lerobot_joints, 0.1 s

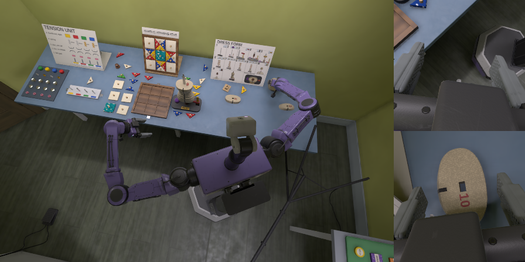R joints 123 67 16 77 -102 -28 71, 564 -651 52, 52 -37 -77, -57 -82 1, 94. L joints 81 91 105 103 -16 -98 -44, 442 350 248, 7 -70 -71, -100 -9 0, 89. Torso joints 745. Base. Camera -74 207 1331, 34 -11 -93, -33 -94 -1
{"right_j1.pos": 123.3, "right_j2.pos": 67.2, "right_j3.pos": 15.8, "right_j4.pos": 76.5, "right_j5.pos": -102.2, "right_j6.pos": -27.5, "right_j7.pos": 71.2, "right_grip.pos": 100, "left_j1.pos": 80.6, "left_j2.pos": 90.7, "left_j3.pos": 104.9, "left_j4.pos": 102.6, "left_j5.pos": -15.8, "left_j6.pos": -98.2, "left_j7.pos": -43.9, "left_grip.pos": 94, "t1.pos": 745.3, "forward.pos": 0.0, "left.pos": 0.0, "turn_left.pos": 0.0}

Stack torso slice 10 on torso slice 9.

{"right_j1.pos": 110.9, "right_j2.pos": 65.8, "right_j3.pos": 22.7, "right_j4.pos": 71.9, "right_j5.pos": -123.8, "right_j6.pos": -20.5, "right_j7.pos": 89.2, "right_grip.pos": 100, "left_j1.pos": 80.6, "left_j2.pos": 90.7, "left_j3.pos": 104.9, "left_j4.pos": 102.6, "left_j5.pos": -15.8, "left_j6.pos": -98.2, "left_j7.pos": -43.9, "left_grip.pos": 94, "t1.pos": 745.4, "forward.pos": -0.2, "left.pos": 0.0, "turn_left.pos": 0.0}
